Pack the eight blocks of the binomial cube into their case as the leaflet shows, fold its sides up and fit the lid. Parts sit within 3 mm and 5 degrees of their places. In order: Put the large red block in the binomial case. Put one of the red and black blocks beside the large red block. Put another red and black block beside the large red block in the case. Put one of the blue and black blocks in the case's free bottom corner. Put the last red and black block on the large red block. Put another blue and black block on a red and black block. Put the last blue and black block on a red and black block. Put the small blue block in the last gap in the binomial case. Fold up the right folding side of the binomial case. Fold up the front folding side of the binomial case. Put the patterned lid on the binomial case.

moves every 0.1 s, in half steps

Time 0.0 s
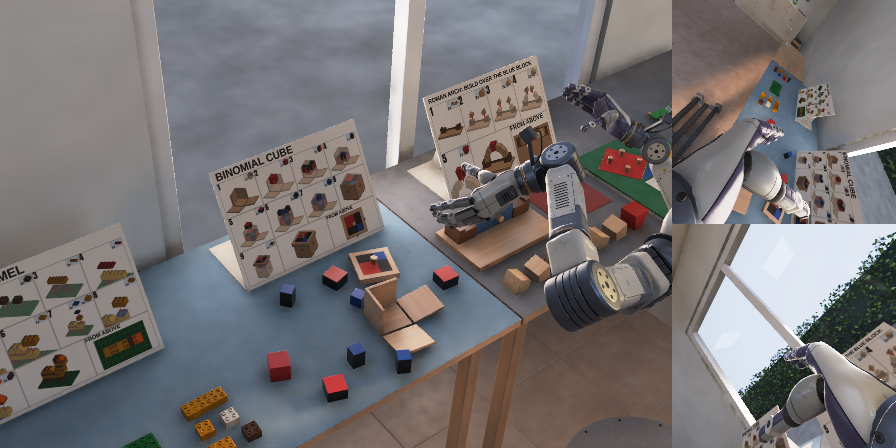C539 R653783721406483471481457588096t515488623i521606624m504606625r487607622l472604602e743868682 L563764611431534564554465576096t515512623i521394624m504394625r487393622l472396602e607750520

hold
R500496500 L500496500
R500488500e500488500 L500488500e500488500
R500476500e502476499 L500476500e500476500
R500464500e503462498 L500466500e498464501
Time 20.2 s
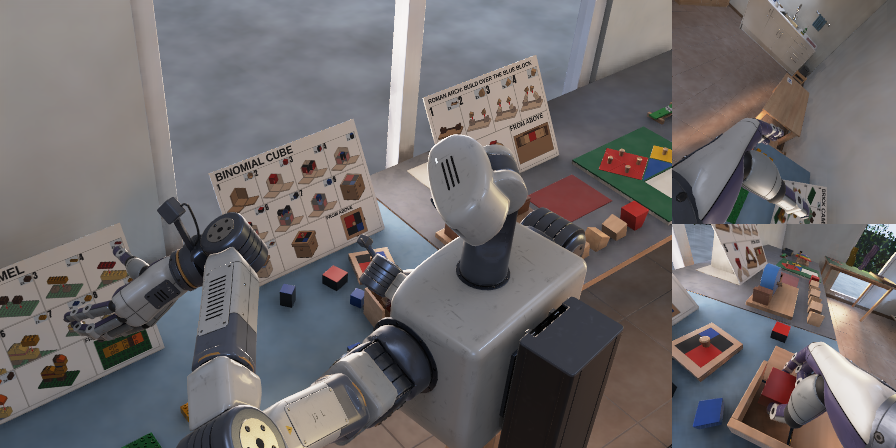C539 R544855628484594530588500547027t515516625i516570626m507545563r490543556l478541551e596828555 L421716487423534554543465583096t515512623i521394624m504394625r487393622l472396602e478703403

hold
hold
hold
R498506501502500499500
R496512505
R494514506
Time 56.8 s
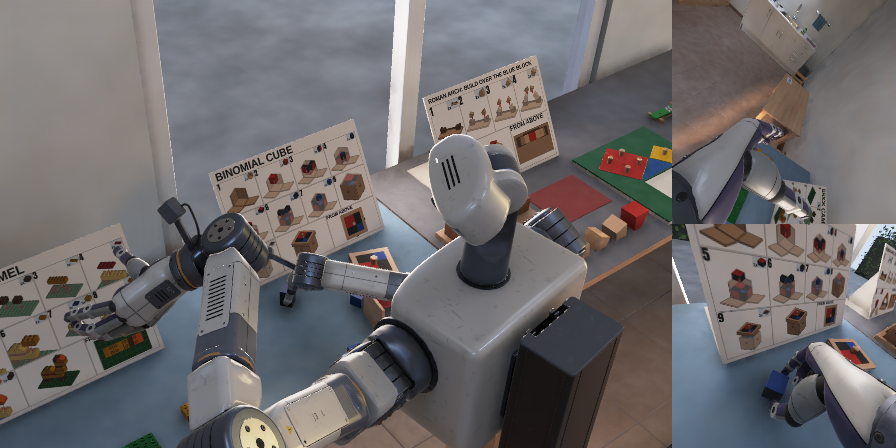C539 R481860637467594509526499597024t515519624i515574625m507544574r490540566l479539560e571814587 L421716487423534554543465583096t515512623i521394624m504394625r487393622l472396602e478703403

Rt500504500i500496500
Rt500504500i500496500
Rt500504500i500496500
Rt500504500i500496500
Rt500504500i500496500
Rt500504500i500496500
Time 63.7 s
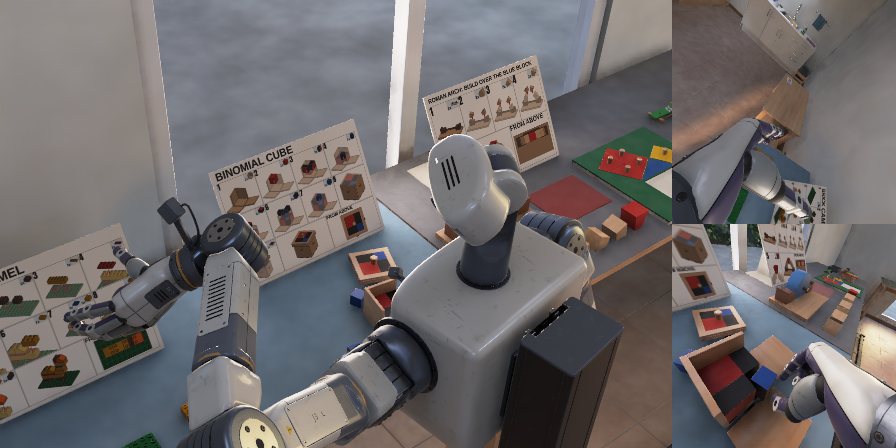C539 R555858616470593523558499581012t515528624i515566625m506544574r490541566l478539559e631822551 L421716487423534554543465583096t515512623i521394624m504394625r487393622l472396602e478703403

R509510511504464507500i500496500
R507510510503464508500t500503501i500498500
R507510510502464506500t500509498i501489497m500500499r500500499
R505510511502464506500t500502500i500499500m500500501r500500501
R503510512502464506500e550456543
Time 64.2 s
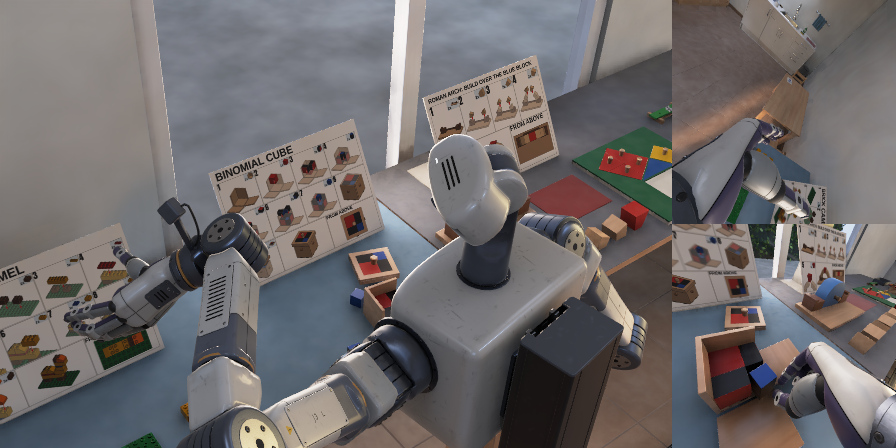C539 R556861618459590514530499595000t516535623i516556624m506544574r490541565l478539559e646812558 L421716487423534554543465583096t515512623i521394624m504394625r487393622l472396602e478703403

R501508512500466507500m500500501r500500501e544454548
R495506511500464507500e538456550
R488504508499476506500e518474534
R483502504499496503500e493504507
R480500499501514502500e471530481
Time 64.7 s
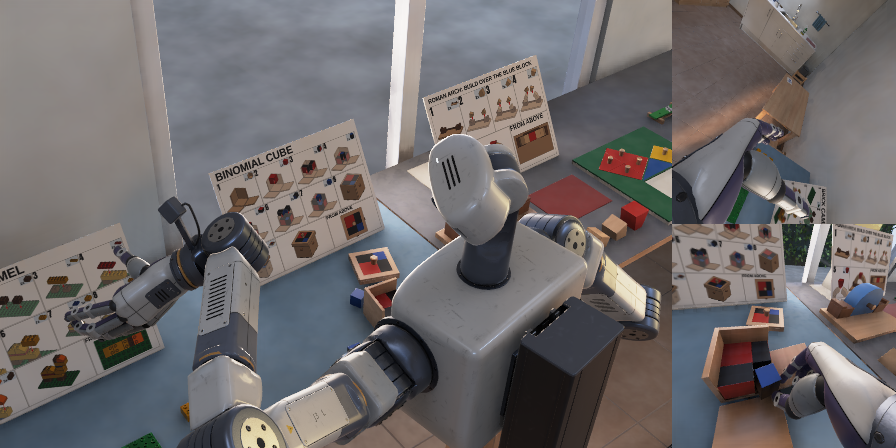C539 R554862620453588504508500600005t515532624i516560625m506544575r490541566l478539559e652805567 L421716487423534554543465583096t515512623i521394624m504394625r487393622l472396602e478702403

R482500498500526500500
R484500498500530500500
R487500499500526500500
R493500500500516500500i500501500
R497500499500508500500
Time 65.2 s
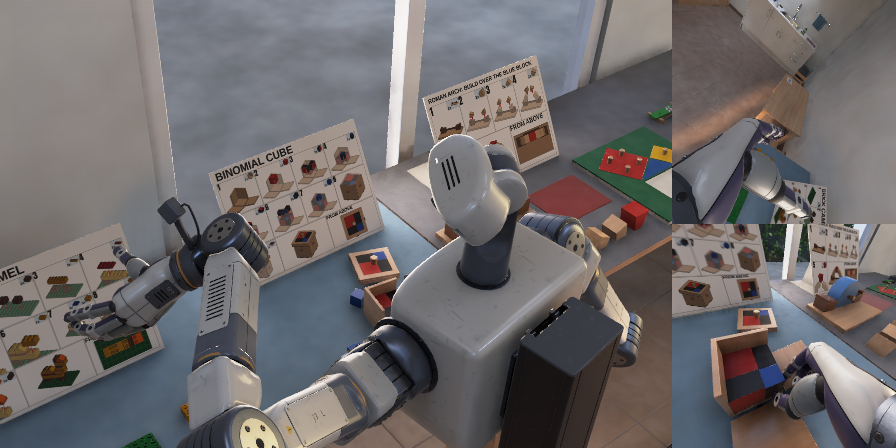C539 R551862620455588513527500596006t515532624i516561626m506544575r490541566l478539559e643814559 L421716487423534554543465583096t515512623i521394624m504394625r487393622l472396602e478703403

R498500501t500501500
hold
hold
hold
R509484496501492497500t500494500i499506499
R519466490499484496500t500479500i499520499
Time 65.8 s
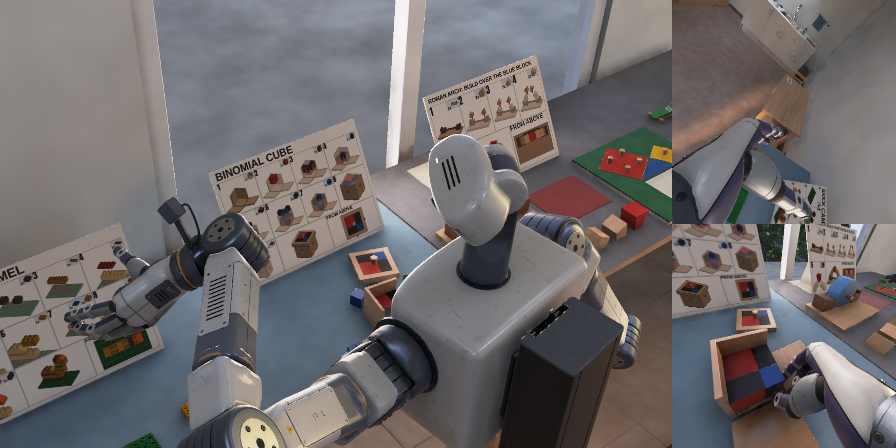C539 R551862620455588513528500596007t515532624i515563625m506544575r490541566l478539559e643814559 L421716487423534554543465583096t515512623i521394624m504394625r487393622l472396602e478703403

R524444475499480496500t500472500i499530499e555456526
R519434456499480496500t500478500i500522500e549456520
R496434436499480496500i501510500e525476510
R467444421499480496500t500497500e494504499
R442460416499480496500e465530494
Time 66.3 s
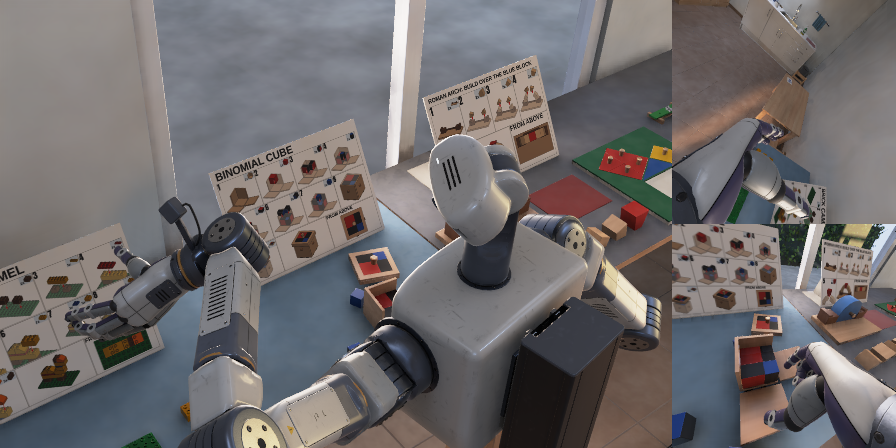C539 R552847607457590505511499599047t515504625i515590625m506544575r490541566l478539559e652807562 L422716487423534554543465583096t515512623i521394624m504394625r487393622l472396602e478703403

R427476419498480494500i500499500e443546490
R419490421498480494500e428552485
R416498424499480496500e422550484
R415506426499480496500e421546482
R413510426499480496500e417544480
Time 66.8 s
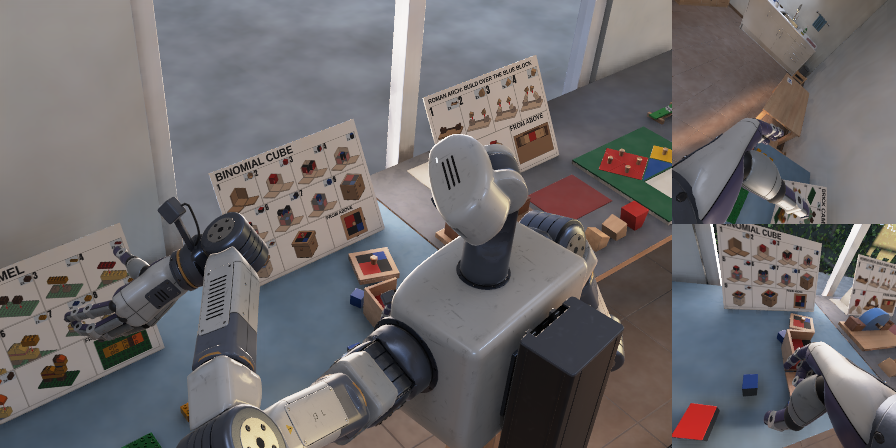C539 R532844587461592498493499600047t515505625i515589625m506544575r490541566l478539559e634820559 L421716487423534554543465584096t515512623i521394624m504394625r487393622l472396602e478702403

R412518431499480496500e417536480
R414524435501480497500e421530482
R425528444501480497500e436520490
R440528456499480496500e449514495
R458528473501486497500e467506500
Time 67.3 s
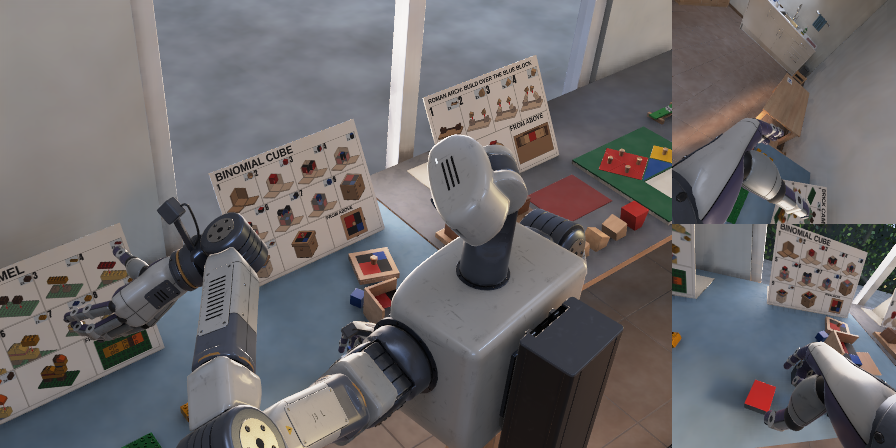C539 R512850571466594492476500597047t515505625i515589625m506544575r490541566l478539559e615827555 L421716487423534554543465584096t515512623i521394624m504394625r487393622l472396602e478703403

R476526485501490497500
R490516492
hold
hold
R500500500
hold
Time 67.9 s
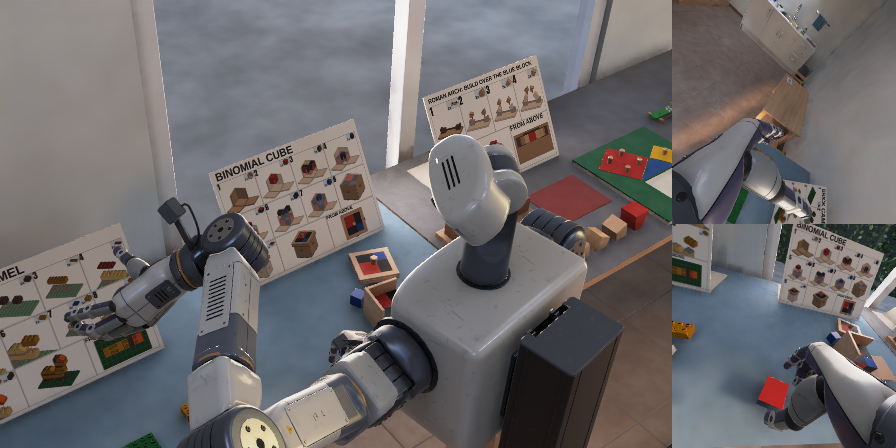C539 R509853569468594491472500596047t515505625i515589625m506544575r490541566l478539559e613827555 L421716487423534554543465583096t515512623i521394624m504394625r487393622l472396602e478703403

R498510501
R497526499
R497540499498500501500
R497542499
R497534499
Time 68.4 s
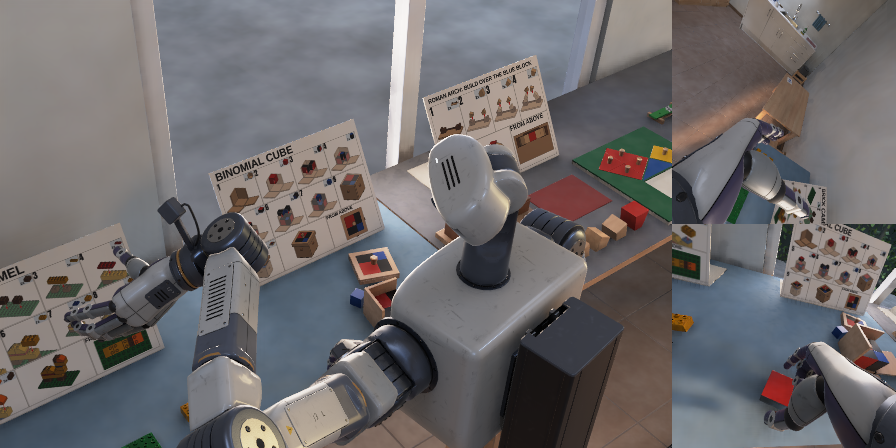C539 R508861569467594490472500596047t515505625i515589625m506544575r490541566l478539559e614827555 L421716487423534554543465583096t515512623i521394624m504394625r487393622l472396602e478703403

R497524499
R499516498
hold
hold
hold
Rt500503500i500494501
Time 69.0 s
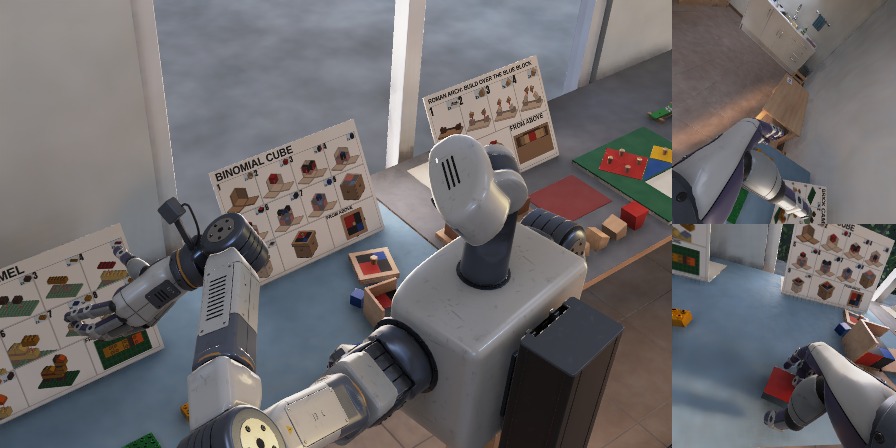C539 R508864568467594490472500596047t515505625i515589625m506544575r490541566l478539559e614827554 L421716487423534554543465583096t515512623i521394624m504394625r487393622l472396602e478703403

hold
Rt500503500i500494500
Rt500503500i500496500
Rt500503500i500497500
Rt500503500i500495500
Rt500503500
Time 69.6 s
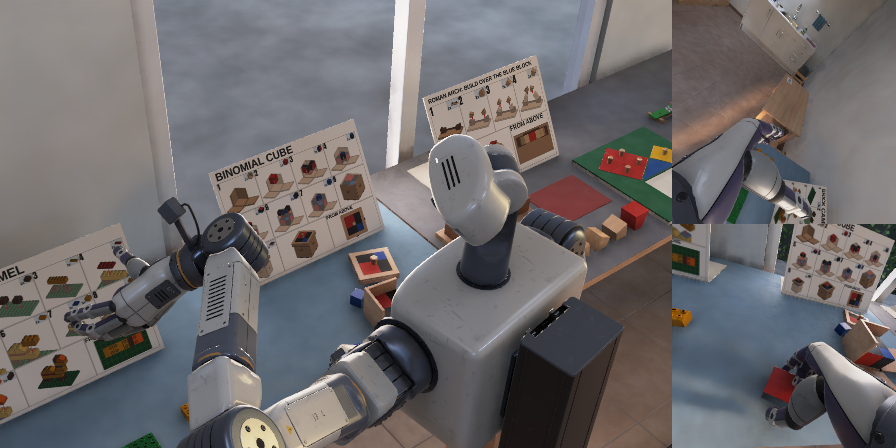C539 R508864568467594490472500596037t515510625i515580626m506544575r490541566l478539559e614827554 L421716487423534554543465583096t515512623i521394624m504394625r487393622l472396602e478703403

Rt500504500i500495500
Ri500495500
Rt500504500i499495500
Rt500504500i499494500
Rt500504500i500494500
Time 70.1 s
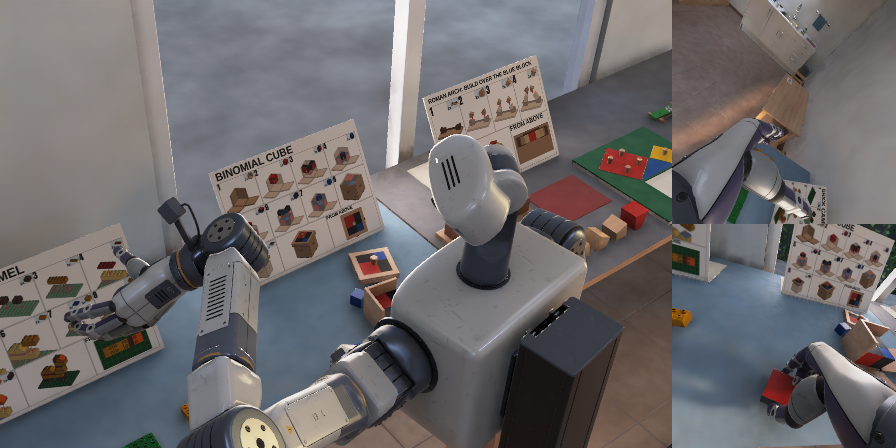C539 R508864569467594490472500596029t515515625i515573626m506544575r490541566l478539559e614827554 L421716487423534554543465583096t515512623i521394624m504394625r487393622l472396602e478703403

Rt500500499i500498500
Rt500506499i501493498m500500499r500500499l501500500
Rt501514498i502487497m500500497r500500497l501500498
Rt501519497i502482495
R501494502501508502500m500500497r500500497l501500497
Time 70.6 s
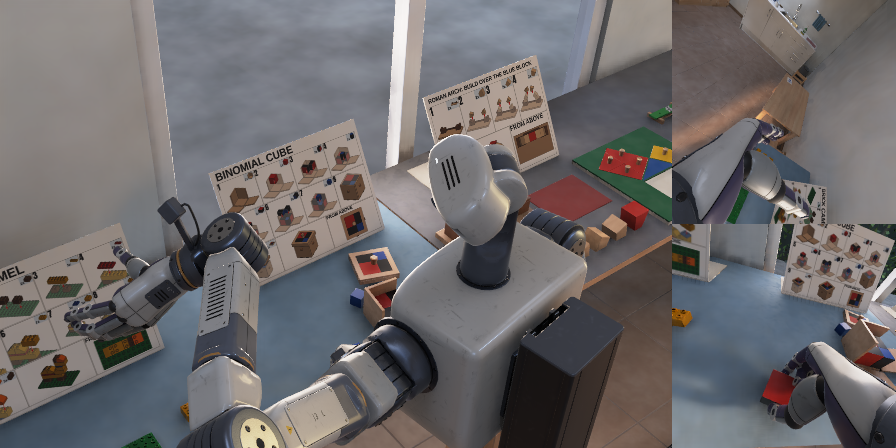C539 R508864568467594490472500596026t515516624i515571625m506544572r490541564l479539558e614827554 L421716487423534554543465583096t515512623i521394624m504394625r487393622l472396602e478703403

R501482502500522500500t502519497i502482496m500500497r500500497e485504484
R504468502500534500500m500500497l501500498e473506489
R508456509500538500500m500500497r500500497l500500498e470506491
R519446521500538500500e476506485
R531436540500538500500m500500497r500500497l500500498e482504483
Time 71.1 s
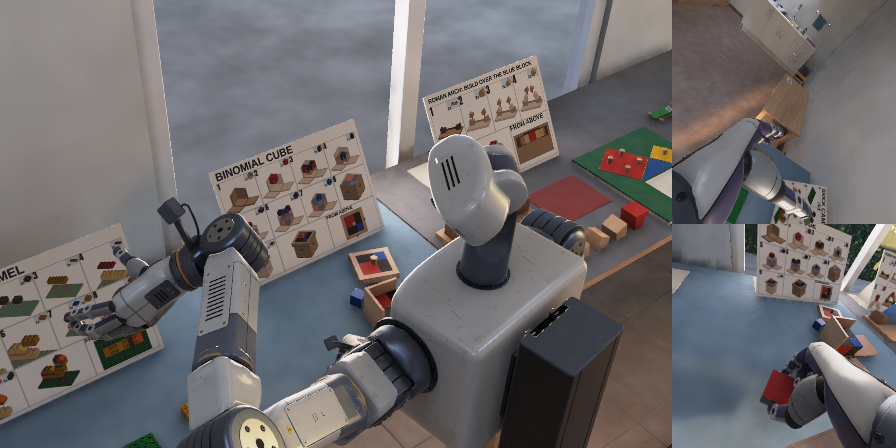C539 R510855571465594499498500600026t515516624i515570626m506544568r490540560l479539554e609828550 L421716487423534554543465583096t515512623i521394624m504394625r487393622l472396602e478703403

R543436553500538500500e488502489
R548444562500538500500m500500497r500501497l500501498e492500496
R552452568502538499500e493500500
R553460573501538497500m500501497e493500504
R555468576499538498500r499501499l500501499e492500510
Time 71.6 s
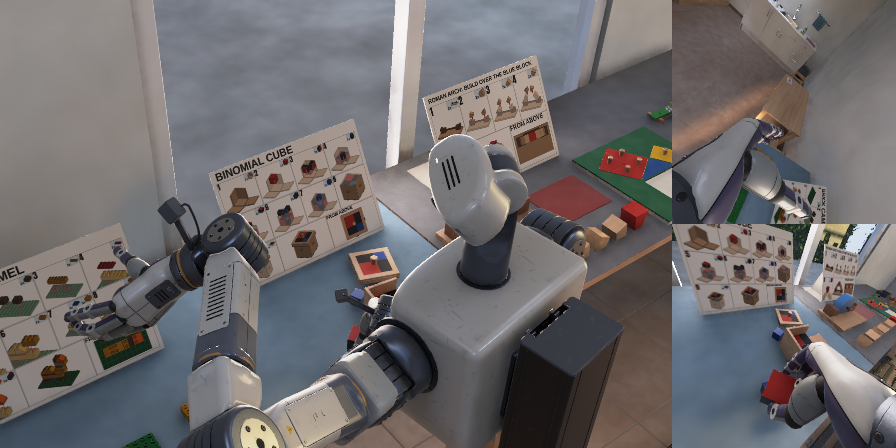C539 R522841587467594511531500595026t515516624i515570626m506544564r491541557l479540552e607828549 L421716487423534554543465583096t515512623i521394624m504394625r487393622l472396602e478703403

R552476576500538500500e492500513
R555482579502538499500e491502515
R552488583502538499500r500501499l500501499e490500518
R551496584500538500500e487500520
R546504584500538500500e484498523
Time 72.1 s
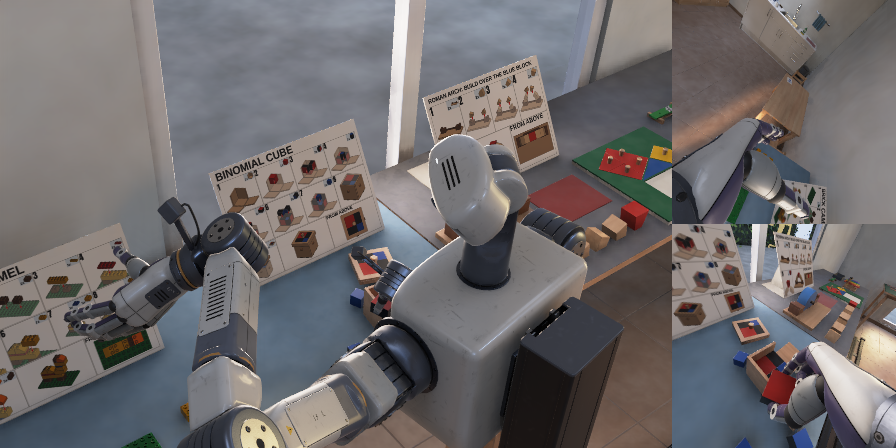C539 R536837608472594521561501580027t515516624i515570626m506545563r490542556l478542551e605828553 L421716487423534554543465583096t515512623i521394624m504394625r487393622l472396602e478703403

R539516580501538497500
R526528576502538499500
R513534559502538499500
R500532540500538500500
R494526521500530500500
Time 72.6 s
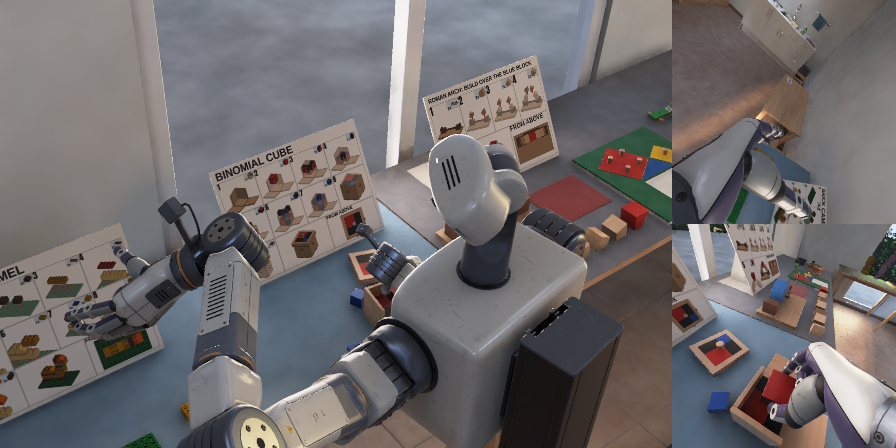C539 R542844625481594529584500555027t515516624i515570626m506545563r490542556l478542551e596828557 L421716487423534554543465583096t515512623i521394624m504394625r487393622l472396602e478703403

R492520510500520500500
R494512506502510499500
hold
hold
hold
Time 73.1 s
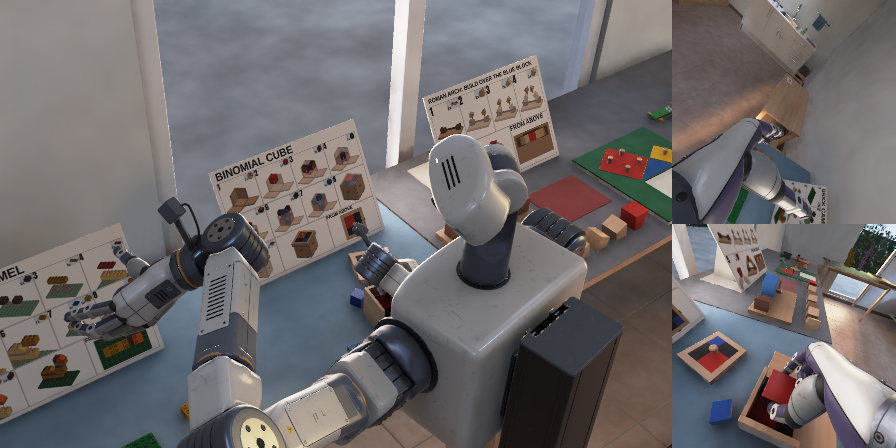C539 R541847627484594531588500547027t515516624i515570626m506545563r490542556l478542551e592828557 L421716487423534554543465583096t515512623i521394624m504394625r487393622l472396602e478703403

hold
R499506503
R499510506
R497514507500498500500
R497512507
R499512506
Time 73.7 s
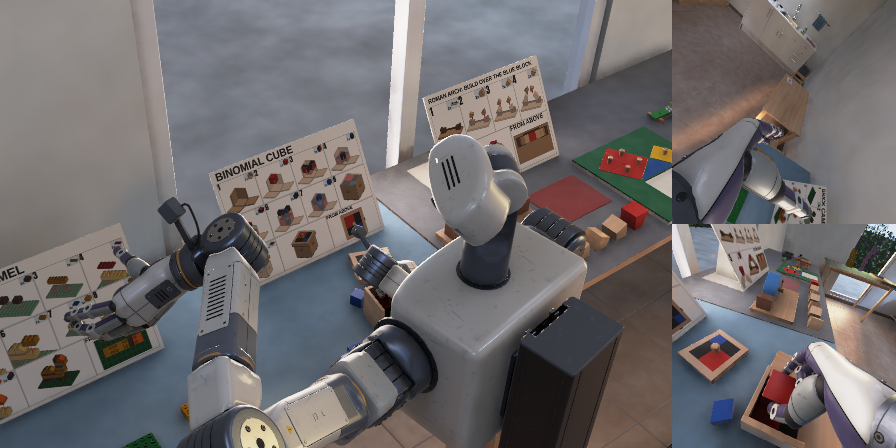C539 R540849628484594531588500548027t515516624i515570626m506545563r490542556l478542551e592828557 L421716487423534554543465583096t515512623i521394624m504394625r487393622l472396602e478703403

R498508504e504498509
R498504501500498500500e503498508
R498502501
hold
hold
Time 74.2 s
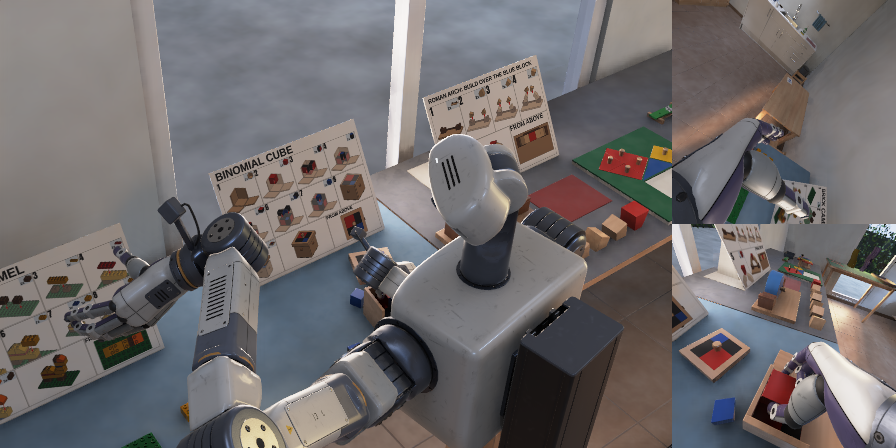C539 R540850629483594531587500548027t515516624i515570626m506545563r490542556l478542551e593828558 L421716487423534554543465583096t515512623i521394624m504394625r487393622l472396602e478703403

Rt501514498i501487497
R500502500t500505499i500495499
R502502499t500499500i500501500
R503500498t500497500i501503500
R504490492t500495500i501505500
R507480488t500495500i501510500m500499505r500500503l500498504
R512476478t500497500i500507500m500498507r500499504l500499503
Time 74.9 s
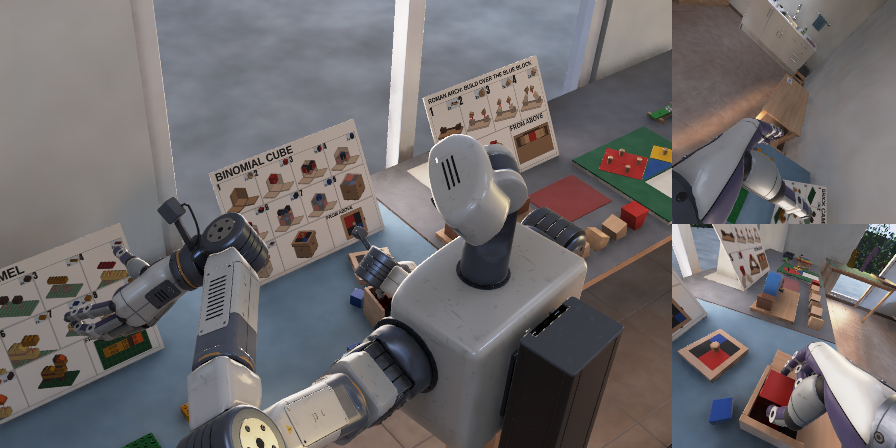C539 R541849627483594531587500548034t515511624i516576626m506544564r490542556l478541551e593828557 L421716487423534554543465583096t515512623i521394624m504394625r487393622l472396602e478703403

R515480471t500502500m500499509r500498507l501498506
R512490478t500504500i499500500m500500506r500499504
R504496492m500501504r500500504l500500503
Rm500500502r500500502l500500502
Rr500500502l500500502
